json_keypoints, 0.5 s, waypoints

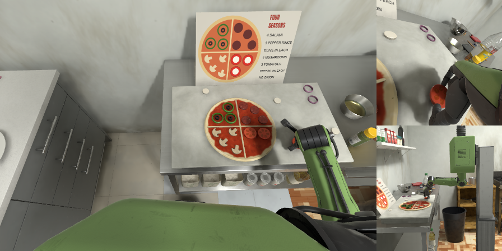R 413 -398 964, 0 0 -100, 58 -82 0, 27, tips 16 17 107, 17 76 108, 6 43 68, -10 40 61. Camera 114 4 1623, 47 3 -88, 7 -100 0
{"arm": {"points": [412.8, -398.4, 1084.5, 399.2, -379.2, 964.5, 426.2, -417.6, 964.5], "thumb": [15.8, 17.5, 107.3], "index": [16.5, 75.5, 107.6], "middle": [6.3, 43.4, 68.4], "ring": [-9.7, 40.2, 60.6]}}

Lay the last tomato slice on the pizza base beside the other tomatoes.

{"arm": {"points": [409.9, -371.7, 1105.8, 399.8, -359.2, 985.9, 419.9, -384.0, 985.8], "thumb": [16.1, 22.0, 106.4], "index": [17.1, 71.1, 106.6], "middle": [6.4, 44.5, 64.0], "ring": [-9.7, 41.2, 58.6]}}
